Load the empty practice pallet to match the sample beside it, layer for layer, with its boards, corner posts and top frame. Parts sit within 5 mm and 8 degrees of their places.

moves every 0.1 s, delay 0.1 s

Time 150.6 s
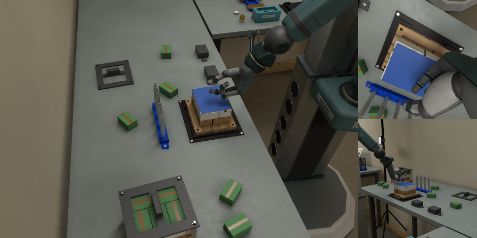C547 R522659438405530508529595488007t515531624i515562625m507543574e632559433

B451504427
B455503432
B460503440
R500499499 B466502449
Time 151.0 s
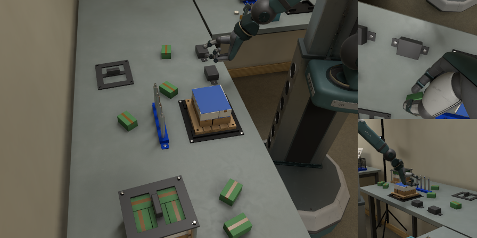C547 R523659486409530528526595481007t515531624i515562625m507543574e628559457

B472502460
B480501471
B488501484
R500500498
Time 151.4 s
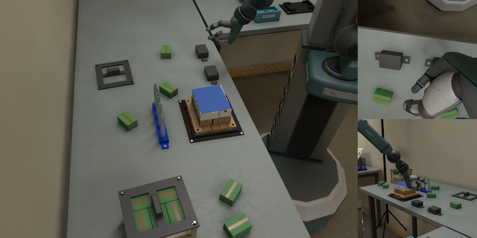C547 R527659510413530538523595479007t515531624i515562625m507543574e629559471

hold
R500500500
hold
hold
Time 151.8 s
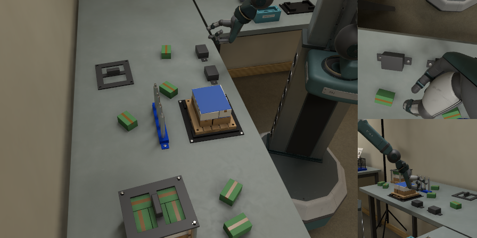C547 R528659510413530539523595479007t515531624i515562625m507543574e629559472

hold
R486500492494505501500t500491500i500510500 B500500500
R470499483487512502500t500481500i500519500
R456499473481517503500
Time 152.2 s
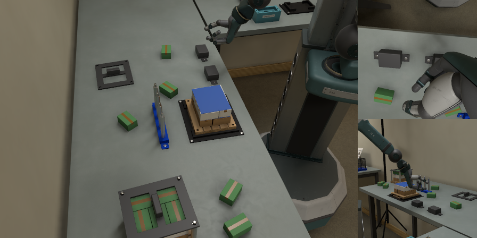C547 R524659508415532541521593471014t515526624i515568626m507543574e627559472

R448498464478521503500
R445498458477522502500
R445498455477523501500
R447498451477524501500
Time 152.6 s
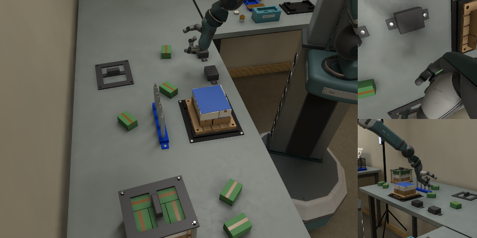C547 R502659494429545554503579439035t515512624i515581626m507543574e612563473

R449497448478524500500
R452497446479523499500
R454499444479524499500
R457503442480524498500
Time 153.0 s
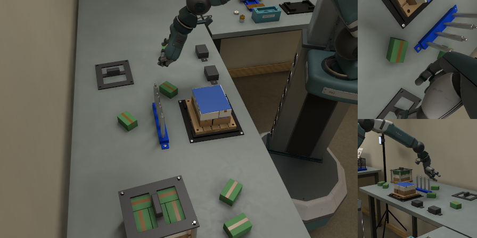C547 R478659470454567558473552419035t515512624i515581626m507543574e589575467

R461509442481524497500
R464516442482523497500
R466523443483522497500
R469526443483522497500
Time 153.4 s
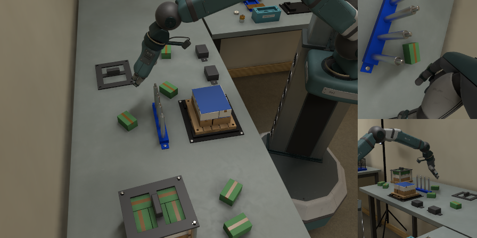C547 R464664449476583551450534420035t515512624i515581626m507543574e576587460

R473527445484521497500
R481525456488516498500
R488522470492510499500
R494512484496505500500
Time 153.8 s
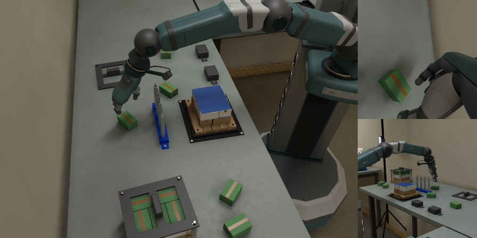C547 R455676428493592537431522431035t515512624i515581626m507543574e563610452

R498504495
R500500499
hold
R500501499
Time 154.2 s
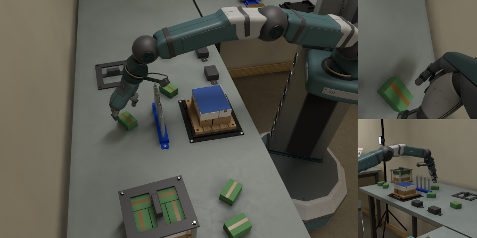C547 R454678426494593536429521433035t515512624i515581626m507543574e561616450

R500509500
R500518500
R500520500
R501517500t500506500i500495500
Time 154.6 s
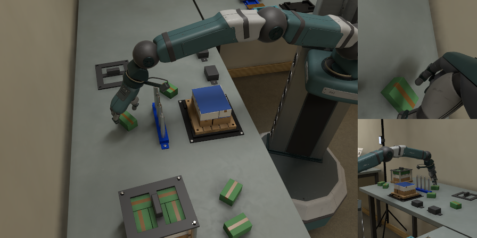C547 R454683426494593536429521433035t515512624i515581626m507543574e561617450

R501513500
R500509500t500505500i500495500
R500505500t500504500i500495500
R500503500t500504500i500495500
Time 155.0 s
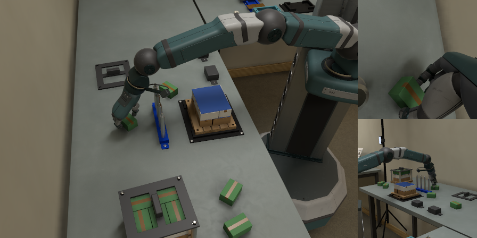C547 R454688426493593536429521433027t515518624i515576626m507543574e560618450

Rt500504500i500495500
Rt499500500i500494500
Rt500502499i500497499
Rt501507499i501493499m500500498
Rt501513498i501490498m500500497
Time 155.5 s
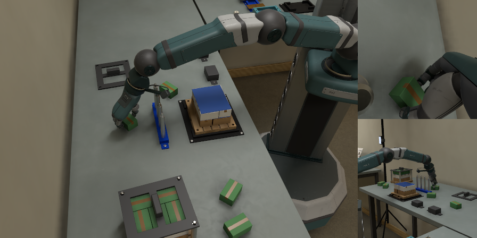C547 R454689426493593536429521433023t515519624i515571625m507543574e560618450

Rm500500497
Rt501513498i501489498m500500497
Rm500500497
R500500501m500500497
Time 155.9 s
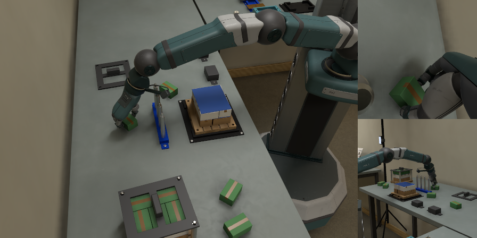C547 R454689426493593536429521433022t515521624i515571626m507543570e560618450

Rm500500497
R500500501
Rm500500497
hold
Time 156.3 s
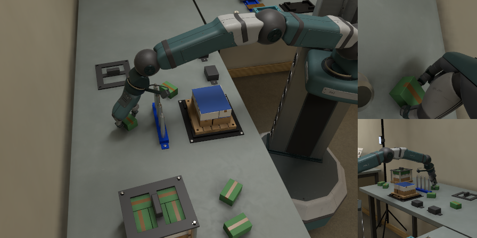C547 R454689426493593536429521433021t515521624i515571626m507543567e560618450

hold
R501487501t500511498m500501498
R502474501500501500500
R507465501499502499500
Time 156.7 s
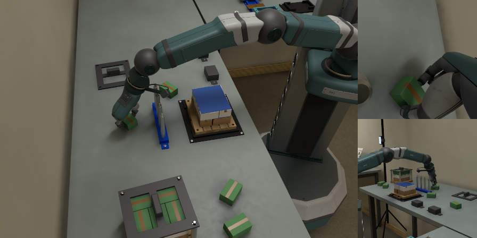C547 R454687426493593536429521433021t515521624i515571626m507544564e561617450

R512461500498504499500
R520455500496507498500
R528450501496508497500
R533449501495509497500
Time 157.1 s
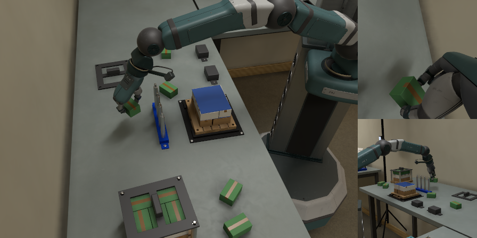C547 R459670426497594533425519437022t515521624i515571626m507544563e566604451

R537453501494511497500
R546467501493514496500
R555483502492516494500
R559498502492517494500
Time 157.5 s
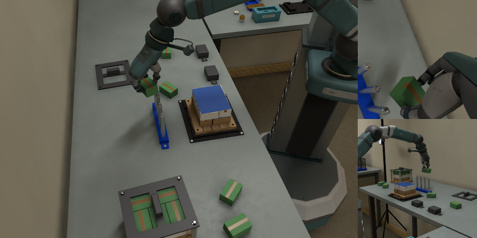C547 R476651426505597524416517448022t515521624i515571626m507544563e581583454

R559508502492518494500
R558512502492517494500
R555514502493516495500
R543516501494513496500
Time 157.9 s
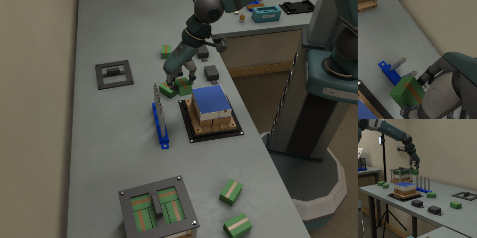C547 R502653427517598508407519469022t515521624i515571626m507544563e601568458

R528516501496508496500
R513510500499504497500
R504503500
hold
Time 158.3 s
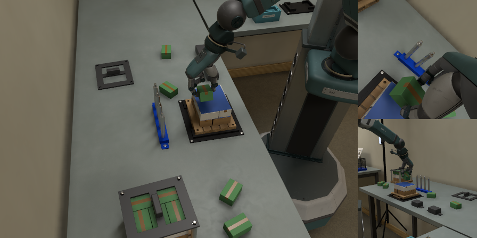C547 R516659427522598499404521481022t515521624i515571626m507544563e609564460

R500500500500500500500
hold
R500501500
R500507500499502502500
R500514500498503503500
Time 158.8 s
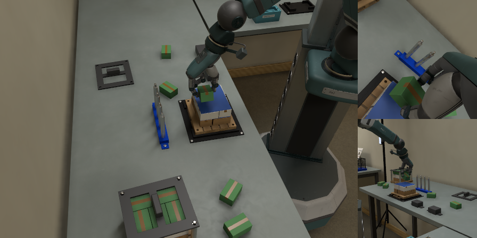C547 R516659427522598499404521481022t515521624i515571626m507544563e609564459

R500516498
R500514497500500501500
R501510496500499500500
R501506496500499500500t502511498i501488497m500501500
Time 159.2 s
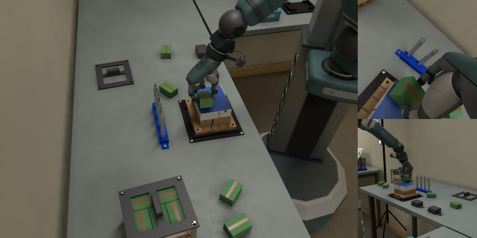C547 R516665426519598497403518483022t515521624i515571626m507544563e607565459

hold
R500502499t501509498i501491498
Rt500503500i501497500m500499500
Rt499499500i500502500
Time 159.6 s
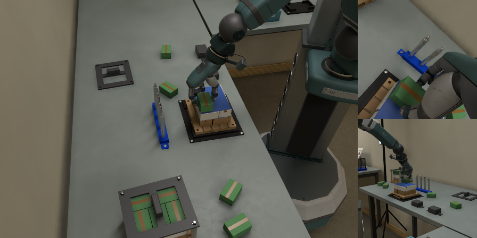C547 R516667425519598497403518482022t516521624i514570625m507545563e606565458

Rt499497500i500504500
Rt499496500i500505500
hold
Rt500499500i500503500m500499504
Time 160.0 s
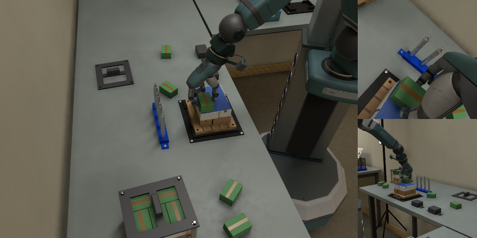C547 R516667425519598497403518482027t515517624i515574625m507544563e606566458

Rm500500506
Rt500501500m500500506
Ri501500500m500500506
Rm500500505
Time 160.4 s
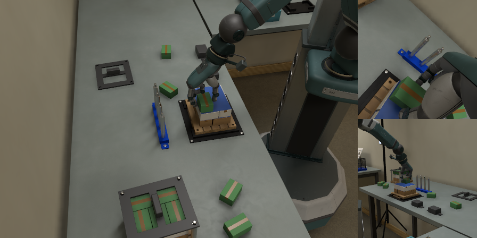C547 R516667425519598497403518482029t515516624i515577626m507544568e606566458

Ri500499500
Rm499500502
R500498500
R500487501m500500501
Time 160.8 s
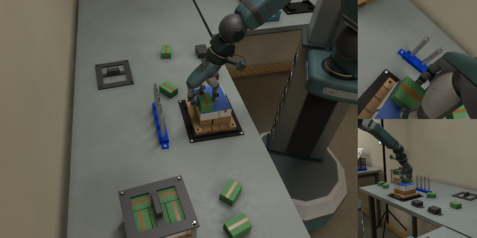C547 R516667425519598497403518482028t515517625i515577626m506544573e606566458

R499476504t500496500i500504500
R496476516501501502500
R491482529502502503500
R486494543503503503500
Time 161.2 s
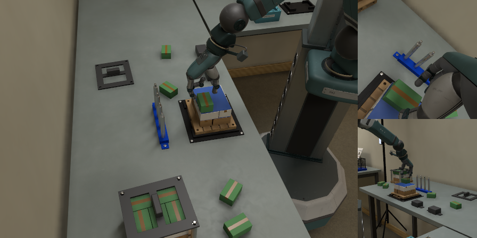C547 R515659428518598497403517482032t515514625i515579626m506544574e610564460

R483505553504504504500
R482511558504504504500
R481512560505504505500
R481512561505503505500
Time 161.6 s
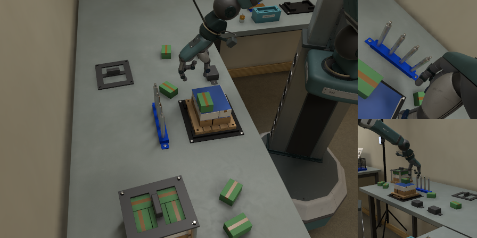C547 R509659449513599501401513488034t515513625i515580625m506544574e609564465

R482512561506503504500
R481512560506503504500
R481512560506503504500
R481513560506503504500
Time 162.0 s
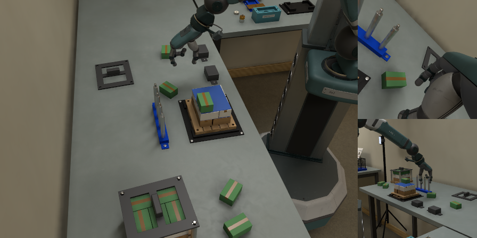C547 R500664474507599508400507494034t515513625i515580625m506544574e602567471

R482513560507502503500
R482513560507501503500
R481513559507501503500
R482513558507501503500
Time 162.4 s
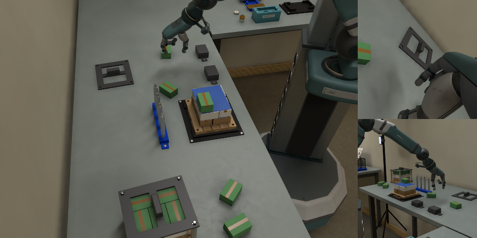C547 R492670500503598517400503498034t515513625i515580625m506544574e594572479

R484513555507501503500
R488514543505501502500
R492514528504500501500
R496509514
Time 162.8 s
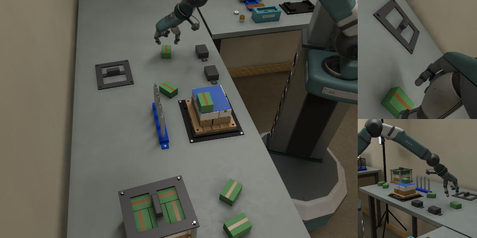C547 R485675522501597526400501500034t515513625i515580625m506544574e586580487

R500503506501500501500
hold
R500500500
R500502500
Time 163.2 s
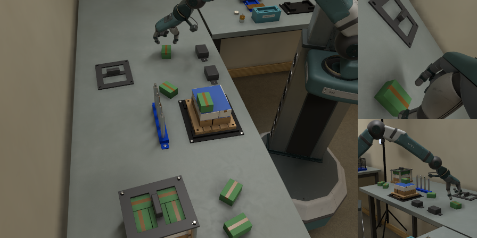C547 R484678526500596528400500499034t515513625i515580625m506544574e585581489

R500510500
R500518500
R499520500
R500518500t500506500i500495500
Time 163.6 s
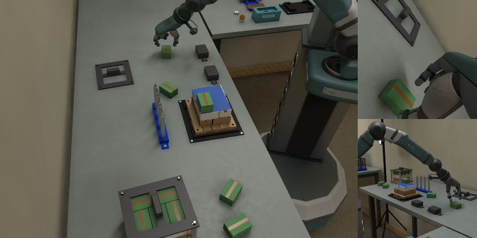C547 R484682526500596528400500499034t515513625i515580625m506544574e583583489

R500513500
R500509500t500506500i500495500
R500506499t500504500i500494500
R500503499t500504500i500494500
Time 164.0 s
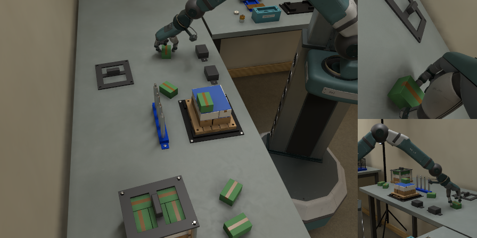C547 R484688526500596528400500499026t515519625i515576626m506544574e581586490

R500501500t500504500i500494500
Rt500501500i500498500
Rt501505499i501494499m500500499
Rt501509498i502490498m500500497
Rt501511497i502488497
Rm500500497
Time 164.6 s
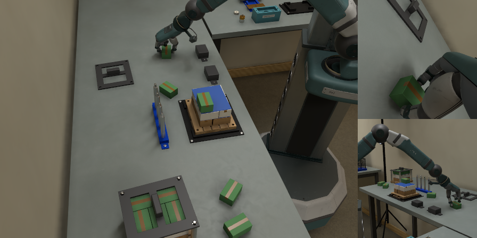C547 R484689526500596528400500499021t515521624i516571626m507544572e580586490

R500498500t501512498i501488498m500500497
R500487499m500500497
R501476497m500500497
R505473487499500500500
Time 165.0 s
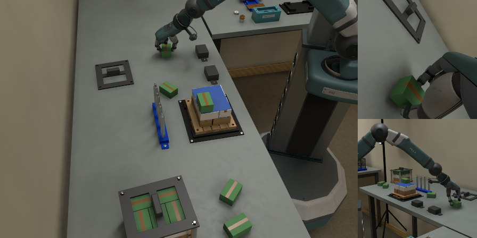C547 R484685526500596528400500499021t515522624i516571626m507544569e581585490

R510476475497500500500i501488497m500500497
R514479462496499500500
R518481451495499500500m500500497
R519482446494498500500
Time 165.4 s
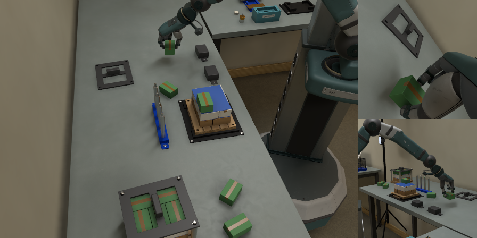C547 R489675512499597523400499498021t515521624i515570626m507544565e588577485

R519482444494498500500
R519481444494498499500m500501499
R519481444494497499500
R519482443494497499500
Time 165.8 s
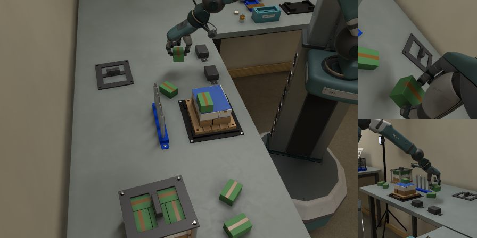C547 R497667489498599515400499495021t515521624i515570626m507544563e599569476

R518483442494497499500
R518483442494496498500
R519483442494496498500
R519483443494496498500
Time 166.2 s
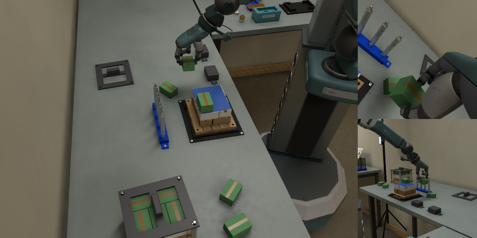C547 R505660464499600507401499490021t515521624i515570626m507545563e610563469

R518484446495496498500
R515492457496496498500
R510499468497497499500
R505501481498499499500
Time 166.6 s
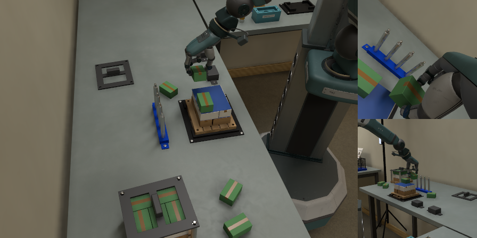C547 R512655445501600500401501484021t515521624i515570626m507545563e617561465

hold
hold
hold
hold
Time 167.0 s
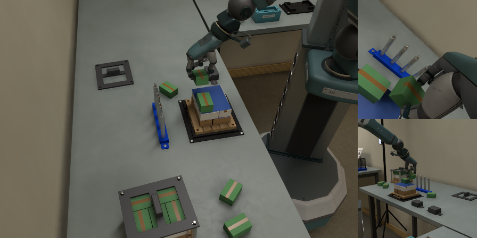C547 R513655442501600499401501484021t515521624i515570626m507545563e617561465

hold
R500511499500499500500
R501522499
R501524500
R501520500
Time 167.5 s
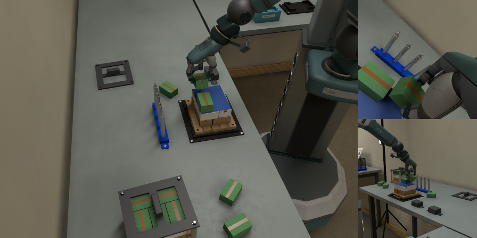C547 R513660441501600499401501483021t515521624i515570626m507545563e615562464

R501514498500499500500
R500509497
R500504497500499500500
R501502497t500509498i501491498
